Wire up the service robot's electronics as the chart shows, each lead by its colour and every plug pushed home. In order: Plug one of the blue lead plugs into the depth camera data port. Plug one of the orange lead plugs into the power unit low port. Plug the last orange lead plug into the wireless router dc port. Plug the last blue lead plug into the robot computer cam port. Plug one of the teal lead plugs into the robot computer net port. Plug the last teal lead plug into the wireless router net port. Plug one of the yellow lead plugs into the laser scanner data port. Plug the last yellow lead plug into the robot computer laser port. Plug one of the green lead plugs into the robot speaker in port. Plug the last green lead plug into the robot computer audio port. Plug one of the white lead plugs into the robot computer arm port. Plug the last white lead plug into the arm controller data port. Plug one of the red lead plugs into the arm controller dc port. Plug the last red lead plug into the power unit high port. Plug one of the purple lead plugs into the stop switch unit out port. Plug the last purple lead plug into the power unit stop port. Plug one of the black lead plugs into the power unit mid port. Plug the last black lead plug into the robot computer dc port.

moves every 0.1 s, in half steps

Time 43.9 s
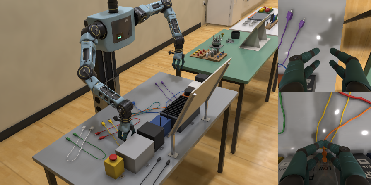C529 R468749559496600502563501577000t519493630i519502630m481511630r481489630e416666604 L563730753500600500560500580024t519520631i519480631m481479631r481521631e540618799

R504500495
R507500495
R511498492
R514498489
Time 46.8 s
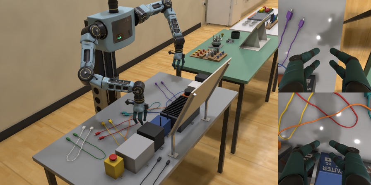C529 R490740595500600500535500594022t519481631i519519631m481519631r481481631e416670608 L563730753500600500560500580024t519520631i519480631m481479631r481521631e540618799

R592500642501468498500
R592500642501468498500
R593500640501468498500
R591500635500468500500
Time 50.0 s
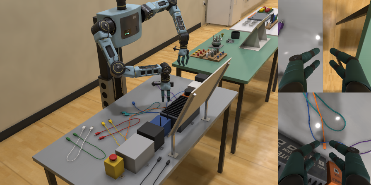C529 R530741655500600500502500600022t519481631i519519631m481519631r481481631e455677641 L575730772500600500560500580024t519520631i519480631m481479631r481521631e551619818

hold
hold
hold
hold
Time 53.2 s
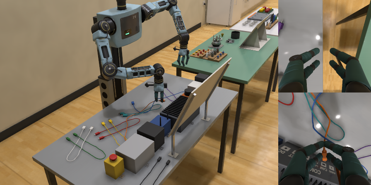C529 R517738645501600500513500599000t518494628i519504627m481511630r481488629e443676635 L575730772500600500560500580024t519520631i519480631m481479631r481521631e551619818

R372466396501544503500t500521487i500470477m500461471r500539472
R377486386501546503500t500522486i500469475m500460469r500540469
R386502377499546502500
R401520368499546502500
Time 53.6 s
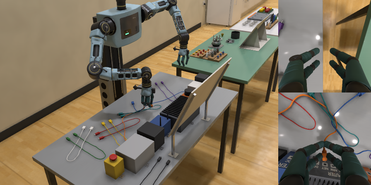C529 R498736626501600500538500592000t518494627i519504627m481511630r481489630e423671628 L575730772500600500560500580024t519520631i519480631m481479631r481521631e551619818

R416532364500544500500t500517490i500475482m500466477r500535477
R440546371500538500500t500512494i500481489m500472484r500528484
R463552382499532502500t500508496i500487493m500478489r500523489
R491554407497520501500t500511494i500483490m500473485r500527485
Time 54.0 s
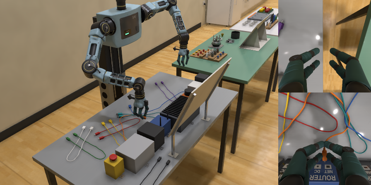C529 R488743605500600501557499582000t518494628i519504627m481511630r481488630e417667625 L575730772500600500560500580024t519520631i519480631m481479631r481521631e551619818

R515550432498512499500t500514492i500478486m500469481r500531481
R520534463t500517490i500475482m500465477r500535477
Rt500520488i500472479m500462473r500538473
R504506495t500522486i500469475m500459469r500541469
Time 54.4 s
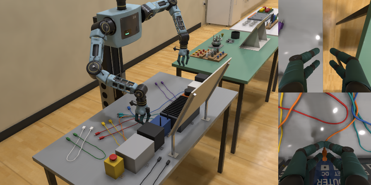C529 R491749599500600501560499580000t518494628i519504627m481511630r481489630e424669626 L575730772500600500560500580024t519520631i519480631m481479631r481521631e551619818

Rm500459468
hold
hold
hold
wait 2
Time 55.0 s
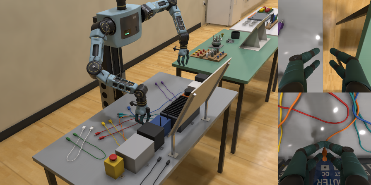C529 R491749598501600500560500580000t518494628i519503627m481511630r481489630e424669626 L575730772500600500560500580024t519520631i519480631m481479631r481521631e551619818

hold
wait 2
R510498494499502502500
R519496489499504502500
R522496486
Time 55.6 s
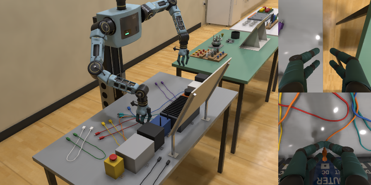C529 R493749597500600500561500579000t518494628i519503627m481511630r481489630e426670626 L575730772500600500560500580024t519520631i519480631m481479631r481521631e551619818

R519496487
R517498488
R513498491
R511500492
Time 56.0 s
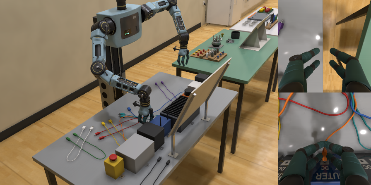C529 R496749595499600500561500579000t518494628i519503627m481511630r481489630e430670626 L575730772500600500560500580024t519520631i519480631m481479631r481521631e551619818

R508498493
R507498495
hold
hold
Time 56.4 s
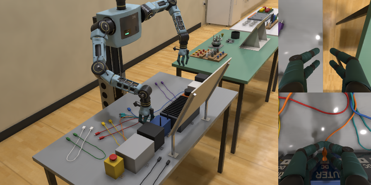C529 R496749595499600500561500579000t518494628i519503627m481511630r481489630e431670626 L575730772500600500560500580024t519520631i519480631m481479631r481521631e551619818

hold
hold
hold
R504500495
R505500494
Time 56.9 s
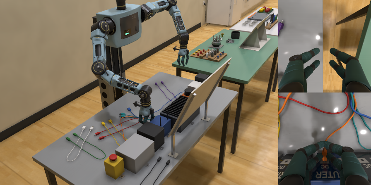C529 R497749595499600500561500579000t518494628i519503627m481511630r481489630e432670626 L575730772500600500560500580024t519520631i519480631m481479631r481521631e551619818

R511498492
R514498489
R515498487
hold
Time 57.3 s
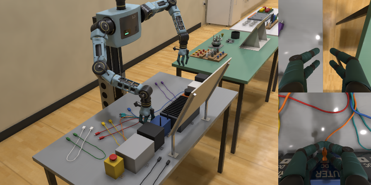C529 R497749594499600500561500579000t518494628i519503627m481511630r481489630e433670626 L575730773500600500560500580024t519520631i519480631m481479631r481521631e551619818

R504500497
R493498505
R491500505
R493500505r500541468
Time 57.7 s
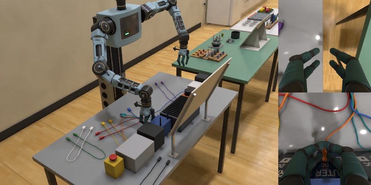C529 R498749594500600500561500579000t518494628i519503627m481511630r481489630e432670626 L575730772500600500560500580024t519520631i519480631m481479631r481521631e551619818

hold
hold
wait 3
R494498504
hold
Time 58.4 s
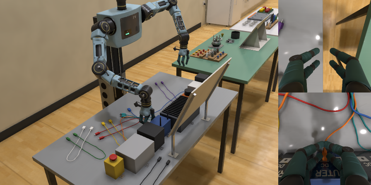C529 R498749594500600500561500579000t518494628i519503627m481511630r481489630e431670626 L575730772500600500560500580024t519520631i519480631m481479631r481521631e552618818

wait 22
Rr500540469
R496500503t500516491i500477484m500467478r500533478
R497500501t500501499i500496497m500487493r500513493
Rt500489503i500513504m500505500r500495500
R497498501t500488503i500516504m500508501r500492501
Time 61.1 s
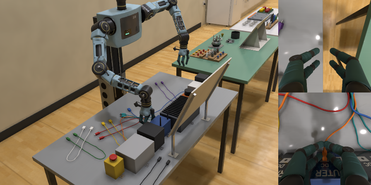C529 R498749594500600500561500579000t518491628i519505627m481512630r481487630e432670626 L575730772500600500560500580024t519520631i519480631m481479631r481521631e552618818

R497492501i500515504m500509501r500492501
R492466507500494500500i500508502
R485444517500480500500m500502501r500498501
R471446542500444500500
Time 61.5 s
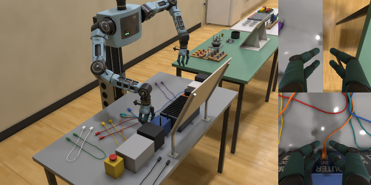C529 R497745595500600500559501581021t518482631i519519631m481520631r481480631e429669625 L575730772500600500560500580024t519520631i519480631m481479631r481521631e551619818

R459464567500408500500t500496500i500503500m500502500r500498500
R452486586502380501500
R449498593502366501500i500503500
R450504596502362501500
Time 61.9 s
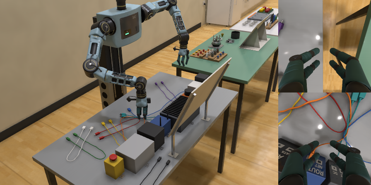C529 R490740607500600499504501600027t518478631i519521631m481522631r481479631e418664623 L575730772500600500560500580024t519520631i519480631m481479631r481521631e551619818

R449506597502360501500
R449508597502362501500
R450508596502362501500
R450508596501362503500
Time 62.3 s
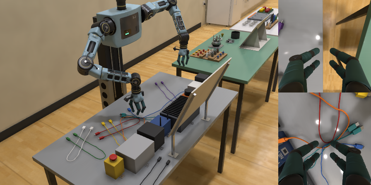C529 R482741623501600499431501573028t518478631i519522631m481522631r481478631e410659622 L575730772500600500560500580024t519520631i519480631m481479631r481521631e551619818

R450506596501362503500
R450506596501362503500
R451506592502368501500
R459504580502386501500e495484493
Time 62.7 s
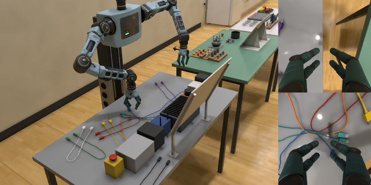C529 R474743638500600499400500502028t518478631i519522631m481522631r481478631e407656621 L575730772500600500560500580024t519520631i519480631m481479631r481521631e551619818

R468502562502410501500e520466472
R478502541502442501500e528464469
R485502517502470501500e522472477
hold
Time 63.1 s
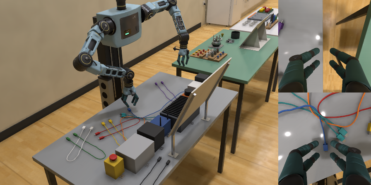C529 R470743646500600499407500462028t518478631i519522631m481522631r481478631e410651617 L575730772500600500560500580024t519520631i519480631m481479631r481521631e551619818

hold
hold
hold
hold
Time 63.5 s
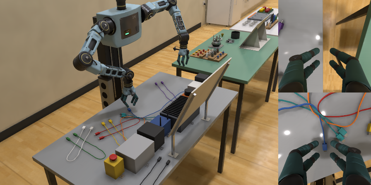C529 R470743646500600500408500461028t518478631i519522631m481522631r481478631e410650617 L575730772500600500560500580024t519520631i519480631m481479631r481521631e551619818

hold
hold
R499526502500494500500e520506496
R499554502500490500500e536512495
R499572502500490500500e541520498
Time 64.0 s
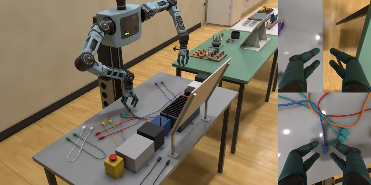C529 R470748647500600500409500458028t518478631i519522631m481522631r481478631e412651616 L575730772500600500560500580024t519520631i519480631m481479631r481521631e551619818

R500570500500492500500m500499500e537524502
R498554499t500505499i500491498m500491498r500508498
R497532501t500504500i500495500m500495500r500505500
R497516501t500504500i500496500m500495500
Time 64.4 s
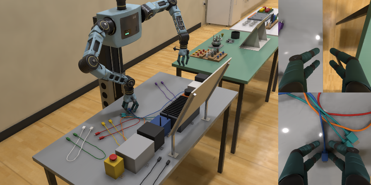C529 R470757647500600500410500456019t518481630i519517630m481517631r481483630e417655617 L575730772500600500560500580024t519520631i519480631m481479631r481521631e551619818

R497506501t500503501i500497501m500497501r500503501
Rt500504501i500496501m500496501r500504501
Rt500504500m500495500
Rt500505500i500495500m500500499r500500499
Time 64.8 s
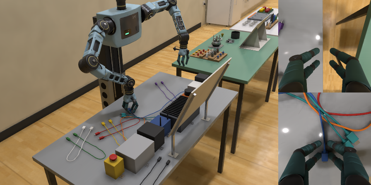C529 R470757647500600500410500455012t518485631i519514631m481516632r481484632e417655617 L575730772500600500560500580024t519520631i519480631m481479631r481521631e551619818

Rt500505500i500494500r500500499
Rt500505500i500494500
Rt500505500i500495500
Rt500505500i500495500m500501500
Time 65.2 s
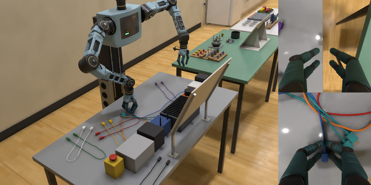C529 R470757647500600500410500456001t518491631i519509631m481517631r481484631e417655617 L575730772500600500560500580024t519520631i519480631m481479631r481521631e551619818

Rt500505500i500495500
Rt500506500i500494500
Rt500506499i500493499
Rt500504499i500494499
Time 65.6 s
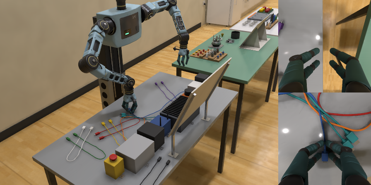C529 R470757647500600499410500456000t518493633i519509633m481518631r481484631e417655617 L575730772500600500560500580024t519520631i519480631m481479631r481521631e551619818

Rt500515492i500478489m500482493r500518493
Rt500525484i500464474m500466481r500534481
R497500501t500533476i500455460m500458469r500542469
R499476502i500456461m500459470
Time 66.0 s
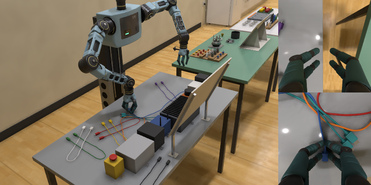C529 R470757647500600500410500456000t518495631i519507632m481515630r481488630e417655617 L575730772500600500560500580024t519520631i519480631m481479631r481521631e551619818

R502446501500504500500i500457462
R514418502500522500500t500530478
R531406508500546500500
R554418513500578500500
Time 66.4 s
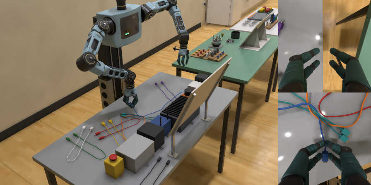C529 R473744647500600500405500470000t519495631i519507632m481515630r481488630e415651615 L575730772500600500560500580024t519520631i519480631m481479631r481521631e551619818

R572442517500604500500
R584464518502620501500
R589476518500626500500t500530478
R591482519501628498500
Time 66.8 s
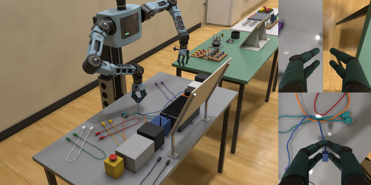C529 R487738650499600500407500536000t518495631i519507632m481515630r481488630e422656616 L575730772500600500560500580024t519520631i519480631m481479631r481521631e551619818

R588488520501628498500
R588494520501628498500
R588500520500628500500
R591506519498628499500
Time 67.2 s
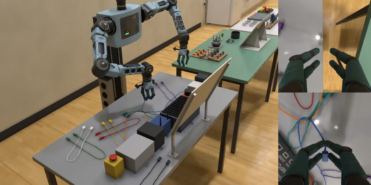C529 R502737653500600500455499589000t518495631i519507632m481515630r481488630e433664621 L575730772500600500560500580024t519520631i519480631m481479631r481521631e551619818

R591512519498628499500
R589516518499628497500
R590520517499626497500
R591532508499614497500
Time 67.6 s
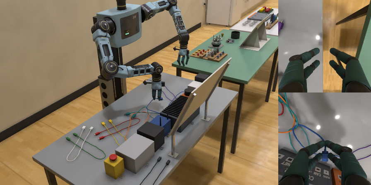C529 R518740656499600500526500597000t518495631i519507631m481515630r481488630e445672630 L575730772500600500560500580024t519520631i519480631m481479631r481521631e551619818

R590542497499598497500
R578546484499568497500
R561542478499538497500
R536530480
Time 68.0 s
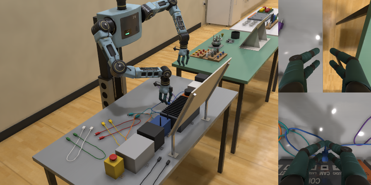C529 R531748654499600500559500580000t518495631i519506631m481515630r481488630e456675640 L575730772500600500560500580024t519520631i519480631m481479631r481521631e551619818

hold
hold
R499500497
hold
hold
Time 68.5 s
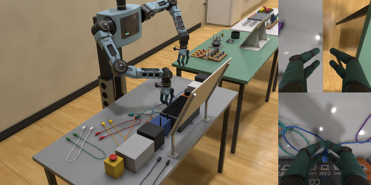C529 R532749653500600500560500580000t518495631i519506631m481515630r481488630e458675641 L575730772500600500560500580024t519520631i519480631m481479631r481521631e551619818

hold
hold
hold
R505498494497500501500
R511498487496498500500
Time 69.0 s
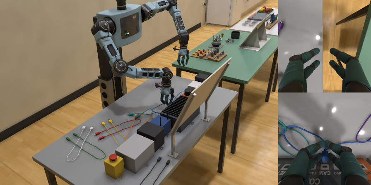C529 R533749652500600499560501580000t518495631i519506631m481515630r481488630e459675641 L575730772500600500560500580024t519520631i519480631m481479631r481521631e551619818

R517498484496498500500
R516498485
R515498487
R511498490
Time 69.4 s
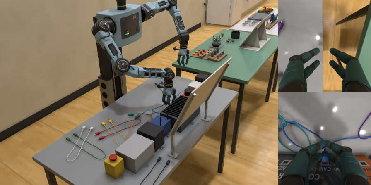C529 R536749650500600498559502581000t518495631i519506631m481515630r481488630e462674642 L575730772500600500560500580024t519520631i519480631m481479631r481521631e551619818

R509498491
R508498493
hold
R505500494
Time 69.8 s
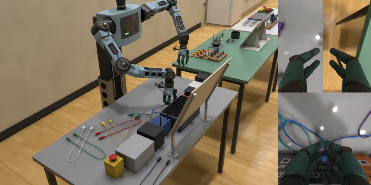C529 R536749649500600498559502581000t518495631i519506631m481515630r481488630e463673642 L575730773500600500560500580024t519520631i519480631m481479631r481521631e551619818

hold
hold
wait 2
R505498494
R506500492
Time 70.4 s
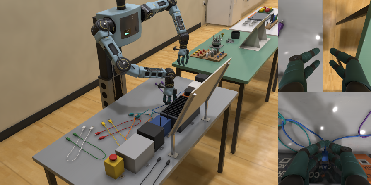C529 R536749649500600498559502581000t518495631i519506631m481515630r481488630e464673642 L575730773500600500560500580024t519520631i519480631m481479631r481521631e551619818

R510500489
R515500487
R516498485
hold
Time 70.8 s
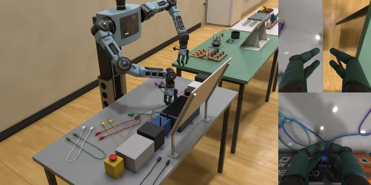C529 R538749648499600498559502581000t518495631i519506631m481515630r481488630e465672643 L575730773500600500560500580024t519520631i519480631m481479631r481521631e551619818

R502498496
R495498502
R494500504
hold
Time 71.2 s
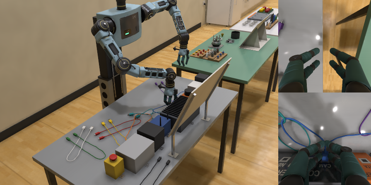C529 R537749648500600497559502581000t518495631i519506631m481515630r481488630e464673642 L575730772500600500560500580024t519520631i519480631m481479631r481521631e551619818

hold
R495498502
hold
hold
Rt500526482i500461468m500462475r500537474
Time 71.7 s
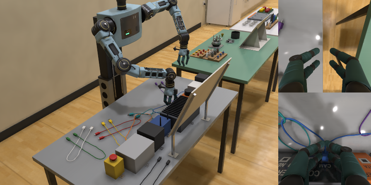C529 R537749648500600497559502581000t518495631i519506631m481515630r481488630e464673642 L575730772500600500560500580024t519520631i519480631m481479631r481521631e552619818

R497498501t500511492i500479486m500477489r500521489
R498500499t500491499i500505498m500498499r500500499
Rt501484500i500515500m500507501r500491501
R499498497t501483501i500518500m500508501r500491501
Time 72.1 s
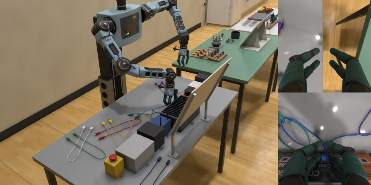C529 R537749648500600497559502581012t518484630i519513630m481518630r481483630e464673642 L575730772500600500560500580024t519520631i519480631m481479631r481521631e551618818

R496492498t501487501m500508501r500491501
R491468500502506501500t500496500i500506500m500503500r500496500e492492480
R479446503504516500500t500501500i500501500r500499500e476494471
R453446497504550500500m500499500r500501500
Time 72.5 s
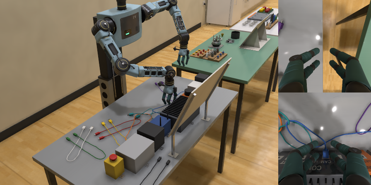C529 R536743648500600499564501577029t519478631i519523631m481522631r481477631e462672640 L575730772500600500560500580024t519520631i519480631m481479631r481521631e551619818

R423464490504586500500t500501500i500499500m500498500r500502500
R402484482503614499500m500499500r500501500
R393496478500628500500
R390502474500632500500m500501500r500499500
